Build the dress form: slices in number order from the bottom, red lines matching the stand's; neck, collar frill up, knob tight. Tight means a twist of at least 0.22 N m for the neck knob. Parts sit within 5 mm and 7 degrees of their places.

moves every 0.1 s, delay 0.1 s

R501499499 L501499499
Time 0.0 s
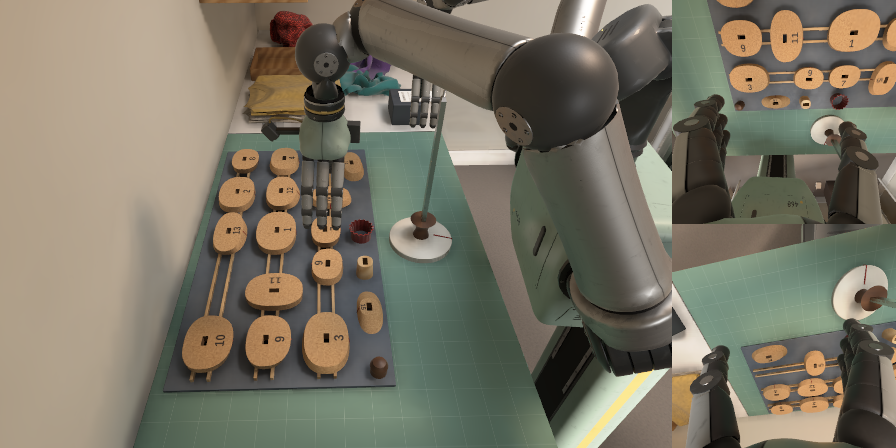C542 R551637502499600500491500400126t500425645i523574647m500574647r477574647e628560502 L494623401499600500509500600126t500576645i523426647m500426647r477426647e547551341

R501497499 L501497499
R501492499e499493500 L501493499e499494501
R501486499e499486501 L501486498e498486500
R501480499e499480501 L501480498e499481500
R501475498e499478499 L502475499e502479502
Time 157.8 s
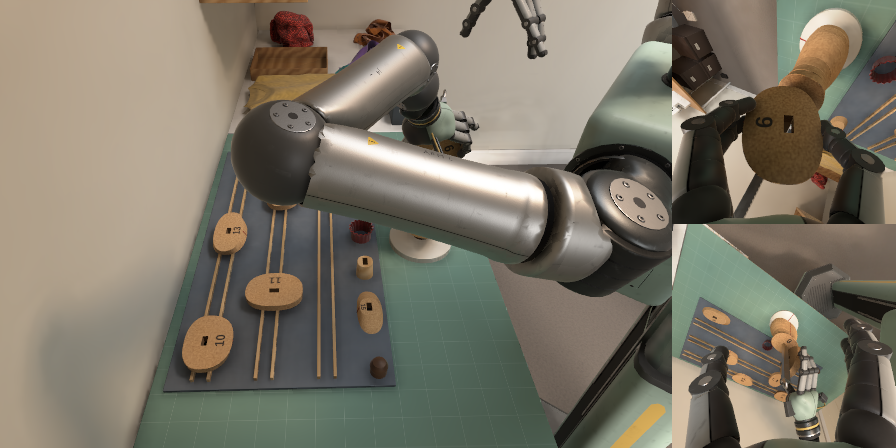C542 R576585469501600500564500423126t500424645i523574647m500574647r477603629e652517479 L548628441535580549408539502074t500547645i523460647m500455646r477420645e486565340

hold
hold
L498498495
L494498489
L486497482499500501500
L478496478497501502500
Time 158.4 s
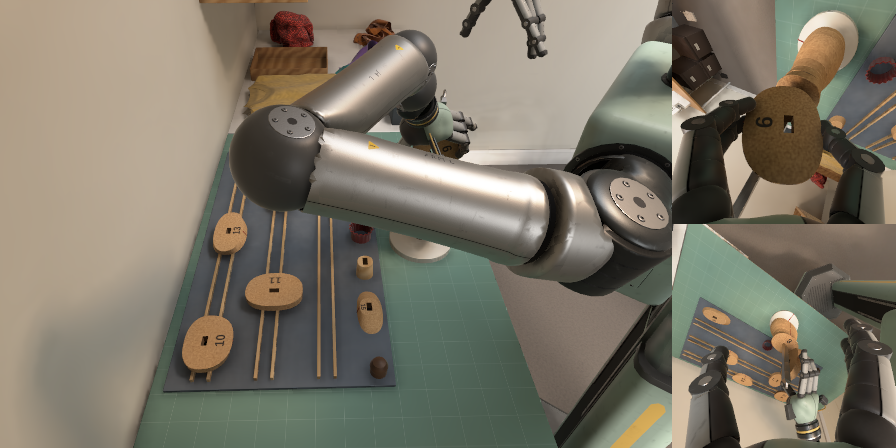C542 R576585469501600500564500423126t500424645i523574647m500574647r477603629e652517479 L547628439535580549408539502074t500547645i523460647m500455646r477420645e486566337

L468498482495501503500
L458502487492501504500e502493488
L453506492491501505500e503491499
L451509496491501505500e501494507
L452513498491501505500e500494512
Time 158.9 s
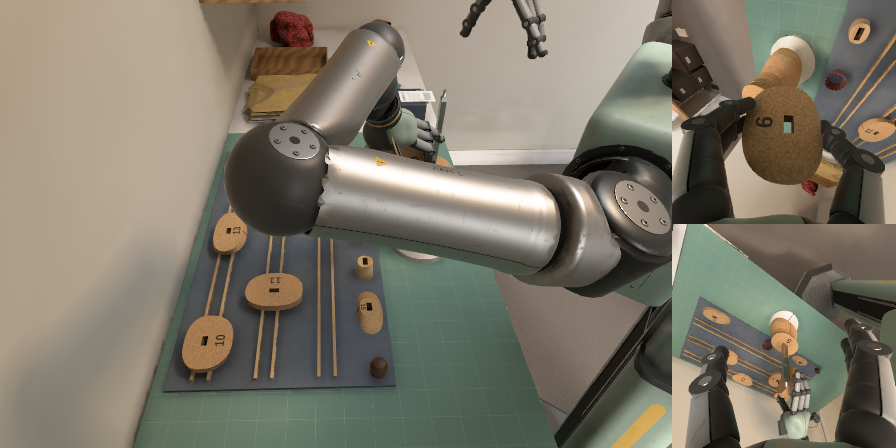C542 R576585469501600500564500423126t500424645i523574647m500574647r477603629e652517478 L527629430531587540406534499074t500547645i523460647m500455646r477420645e487563328

L453516499491501506500
L453519500491501507500
L455521502491502507500
L456524503491502507500
L458527505491501508500
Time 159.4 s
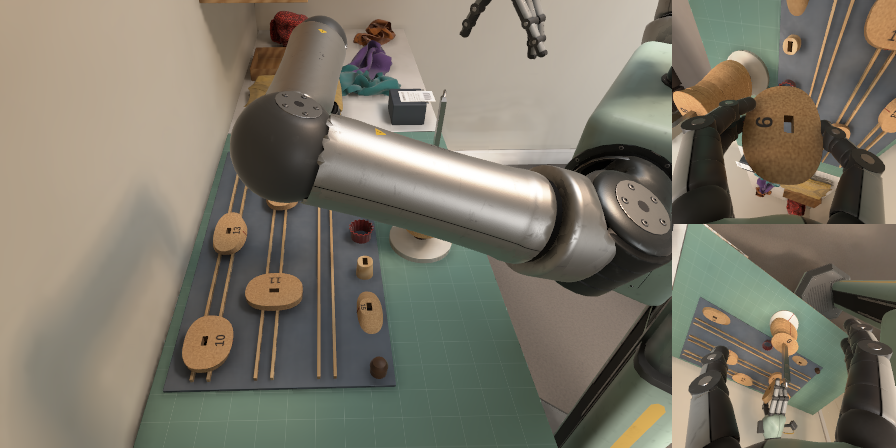C542 R576585469501600500564500423126t500424645i523574647m500574647r477603629e652517479 L500639430523595523403524498074t500547645i523460647m500455646r477420645e488561338

L460529506490501508500e505500541
L461532506490501508500e506504545
L463534508490501508500e508508547
L466536508490502509500
L472537507491502509500
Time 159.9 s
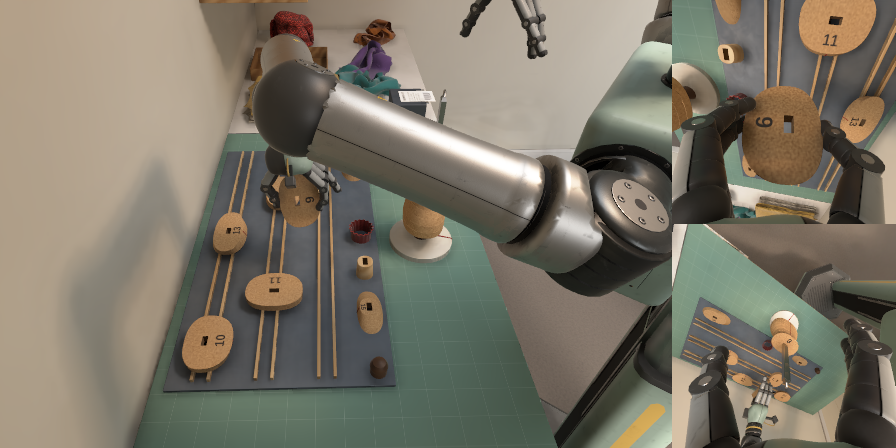C542 R576585469501600500564500423126t500424645i523574647m500574647r477603629e652517478 L479653432512599507401512497074t500547645i523460647m500455646r477420645e490563360

L476540505491501508500
L482538503493501507500
L488535503495501506500
L493526501
L498518500
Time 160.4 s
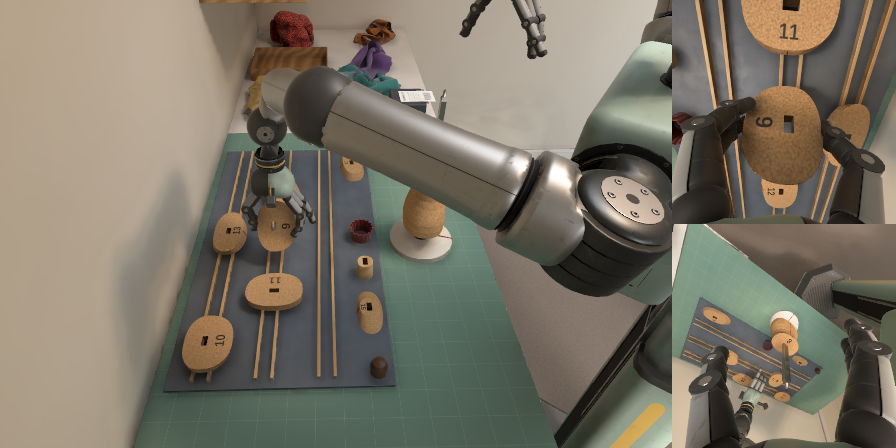C542 R576585469501600500564500423126t500424645i523574647m500574647r477603629e652517478 L464676435498599490400498499074t500547645i523460647m500455646r477421645e496575380

L500510499
L501506499
L501502499
hold
hold
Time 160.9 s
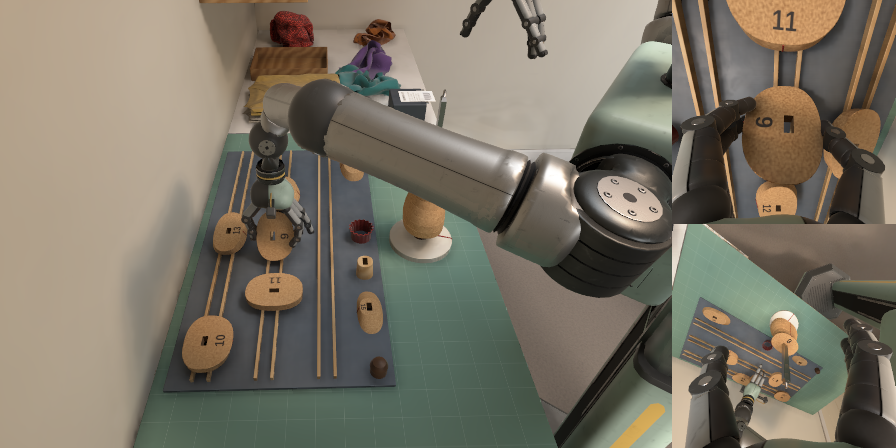C542 R576585469501600500564500423126t500424645i523574647m500574647r477603629e652517478 L464682435497599489400497499074t500547645i523460647m500455646r477421645e496579381

Lt500497500i500492500m500507500r500501500
Lm500508500
Li500492500
Li500492500
Li500496500
Lm500508500
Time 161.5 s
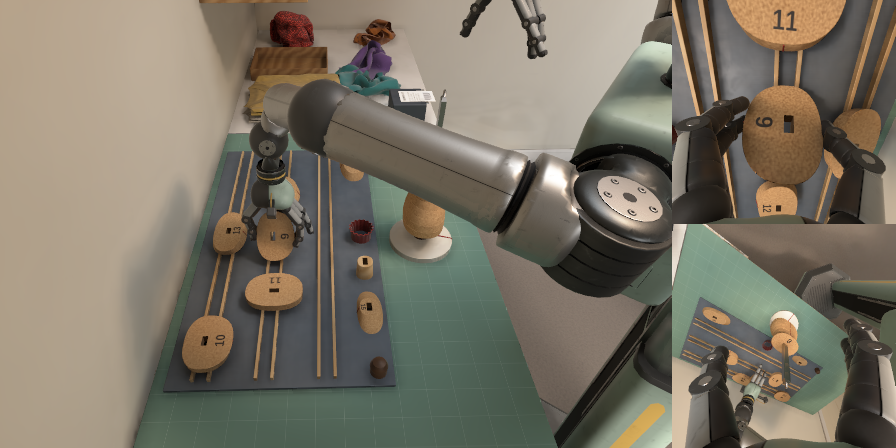C542 R576585469501600500564500423126t500424645i523574647m500574647r477603629e652517478 L464682435497599489400496499076t500548645i523453647m500455647r477422645e496579381

Li500499501
hold
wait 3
L500501500
L501503502
L501504503
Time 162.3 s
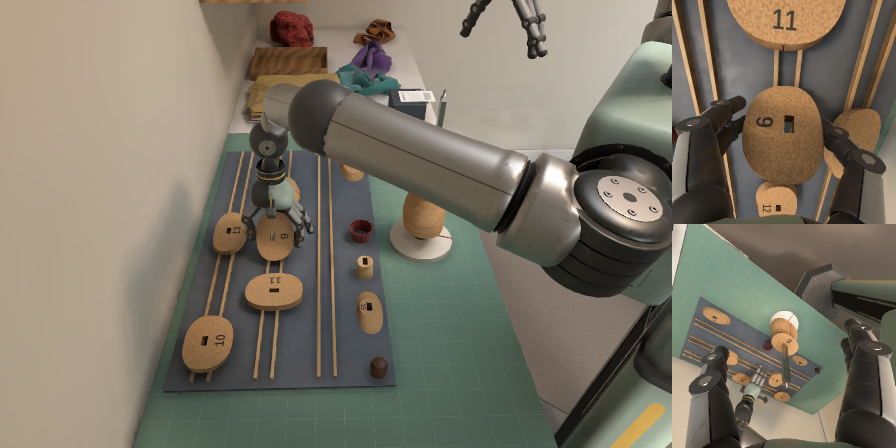C542 R576585469501600500564500423126t500424645i523574647m500574647r477603629e652517478 L464682435497599489400496499076t500549645i523449648m500455647r477422645e496579382

L501505504
L501505504
L501505504
L501505504
L501506505
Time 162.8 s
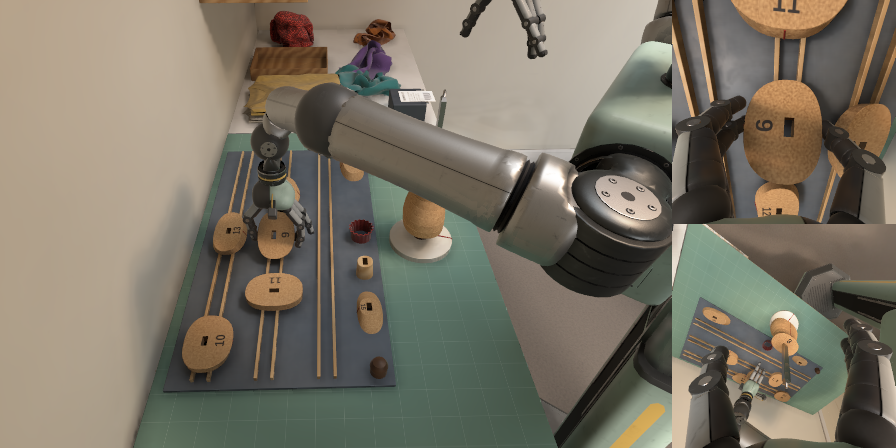C542 R576585469501600500564500423126t500424645i523574647m500574647r477603629e652517478 L464685438497599489400496499075t500549645i523449648m500456647r477422645e498582385

L501507504
L501507503
L501506503
L501506502e505512506
L501505500e502512504
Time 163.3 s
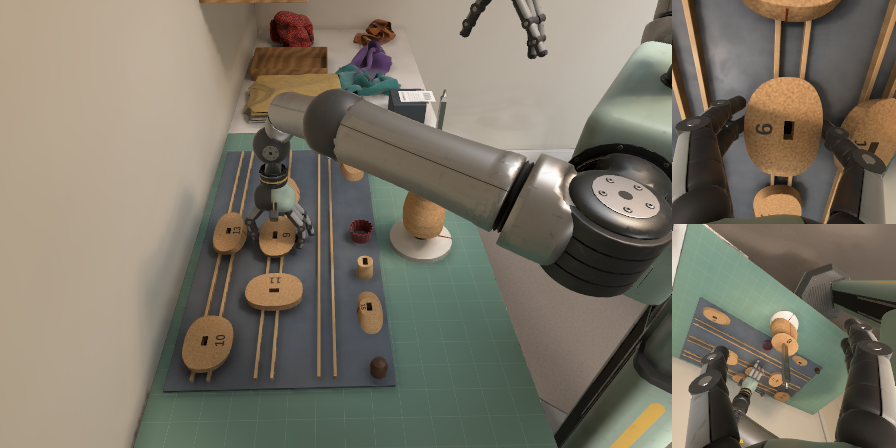C542 R576585469501600500564500423126t500424645i523574647m500574647r477603629e652517478 L464689441496599489400496499075t500549645i523449648m500456647r477422645e500586389

L500504500
L500503499
L501502499
hold
hold
